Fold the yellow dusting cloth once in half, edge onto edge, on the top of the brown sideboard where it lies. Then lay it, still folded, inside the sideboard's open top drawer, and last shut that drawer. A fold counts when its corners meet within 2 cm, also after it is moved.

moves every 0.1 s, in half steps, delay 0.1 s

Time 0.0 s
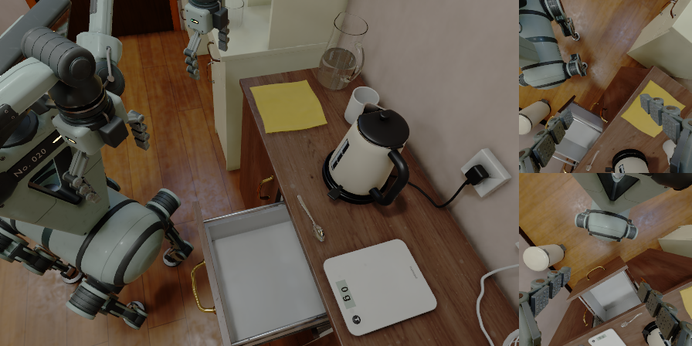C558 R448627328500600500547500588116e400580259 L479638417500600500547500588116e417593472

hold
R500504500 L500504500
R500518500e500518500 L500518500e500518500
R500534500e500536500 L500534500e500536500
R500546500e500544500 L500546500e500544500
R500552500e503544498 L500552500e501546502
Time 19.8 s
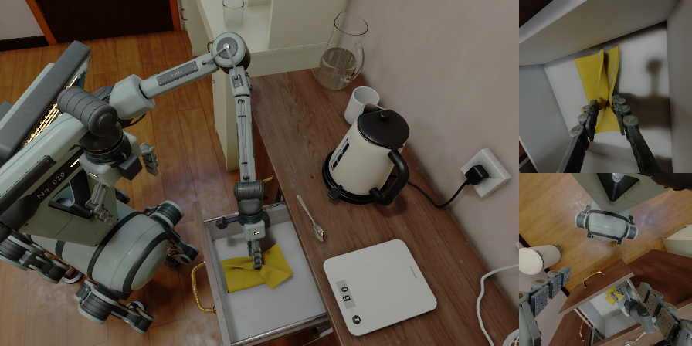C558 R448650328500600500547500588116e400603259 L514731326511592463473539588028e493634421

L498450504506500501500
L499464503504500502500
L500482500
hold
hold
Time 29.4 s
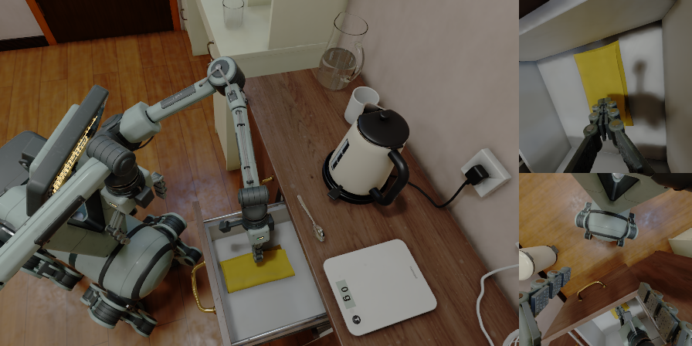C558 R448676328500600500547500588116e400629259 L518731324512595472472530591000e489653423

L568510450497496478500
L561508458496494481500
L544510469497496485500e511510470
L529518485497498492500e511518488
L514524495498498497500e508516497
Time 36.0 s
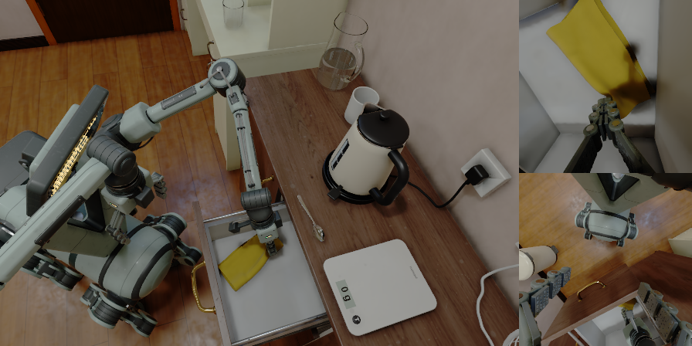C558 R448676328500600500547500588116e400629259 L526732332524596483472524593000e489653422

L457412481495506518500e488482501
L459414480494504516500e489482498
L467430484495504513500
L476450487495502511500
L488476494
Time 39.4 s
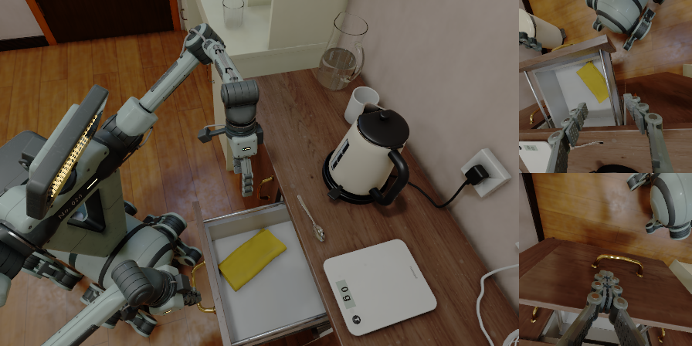C558 R477704291532594510471499596000e394662230 L503675356506598480472521594070e473644444

hold
hold
L497500499
hold
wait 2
R512500504e506492505
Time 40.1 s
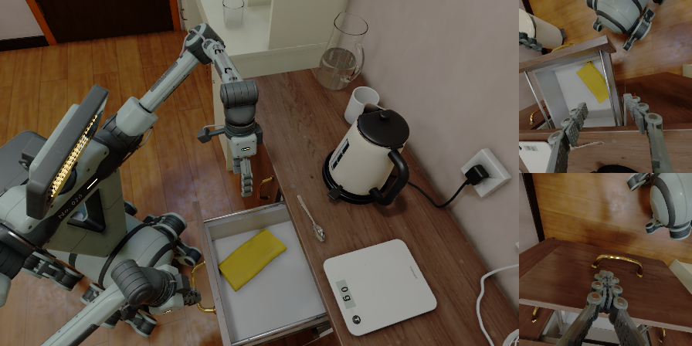C558 R477704291532594510471500596000e394661230 L503675356506598480472521594070e473644444

R525500507499500498500
R528500509
R528500509
R534500510501498497500
R544500514501498494500
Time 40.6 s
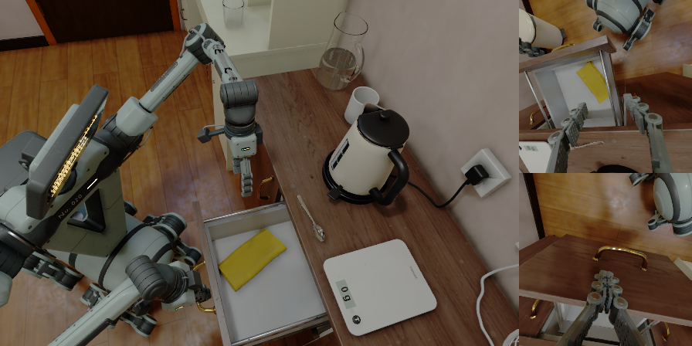C558 R484704293533594510471500596000e399660232 L503675356506598480472521594070e473644444

R565500520502500492500
R582500526503500491500
R587500527505500489500
R587500527504500488500 L502500499
R587500527504502488500e548500537
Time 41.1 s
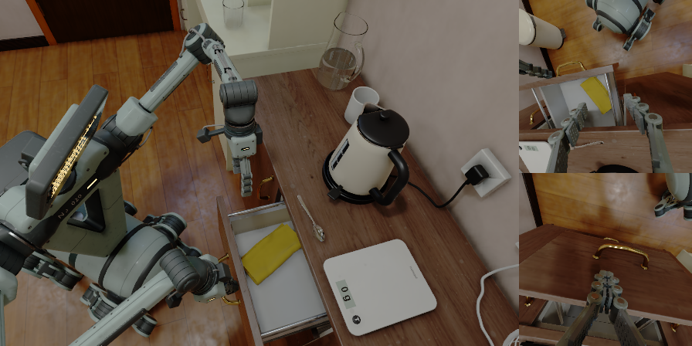C558 R501705298538592512470500596000e410661239 L503675356506598480472521594070e473644444

R589500526504500488500
R589498526504500488500
R587498527503500486500
R587498527503500486500
R586498526504502488500
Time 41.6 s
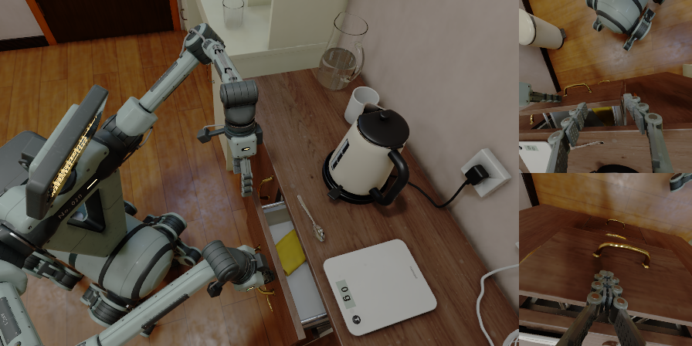C558 R523705305545588514470500596000e424663249 L503675356506598480472521594070e473644444

R574498522503502491500
R559496518503500491500
R541496510502500492500
R529496507
R523496506
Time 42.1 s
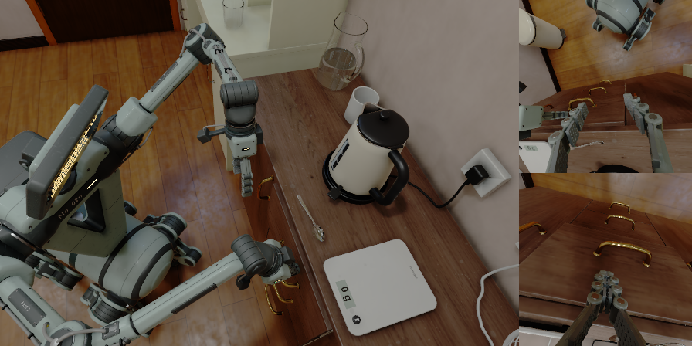C558 R538705310550585515471500596000e433666260 L503675356506598480472521594070e473644444

R523496506
R522496507
R521496505
hold
hold
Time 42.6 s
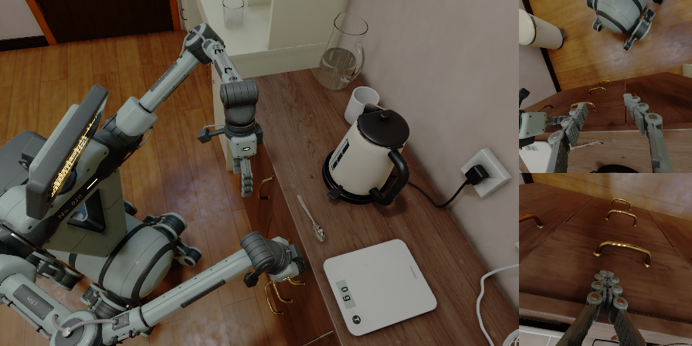C558 R542705311550585515471500596000e436666264 L503675356506598480472521594070e473644444

hold
R507496500
R511496502
R514496503
R514496503
R500500500500500500500
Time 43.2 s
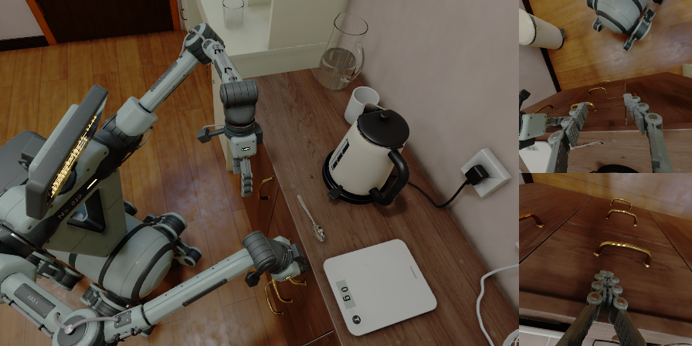C558 R543705311549586515471500596000e437667265 L503675356506598480472521594070e473644444

R502498499501500497500
hold
R502498499
hold
hold
R485492493501500497500
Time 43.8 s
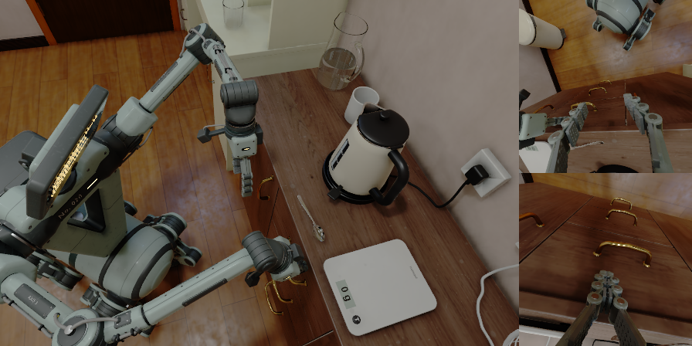C558 R543705311550585515471500596000e437667265 L503675356506598480472521594070e473644444

R468488488501500497540
R450478484502500499540
R441470482500500500540
R440462481500500500540
R444464483501500502540
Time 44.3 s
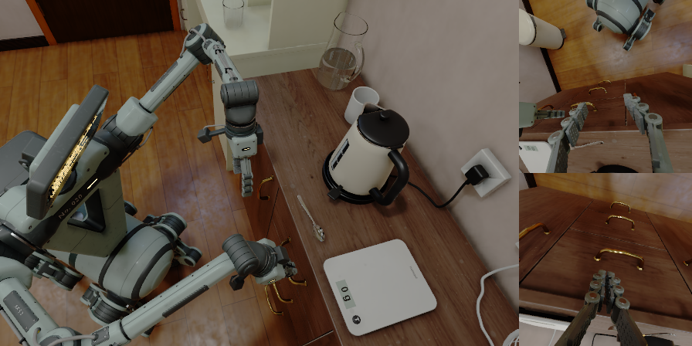C558 R535702309551584515471501596002e429663256 L503675356505598480472521594070e473644444

R454472486499500503540
R469480490499500503536
R484488494
hold
hold
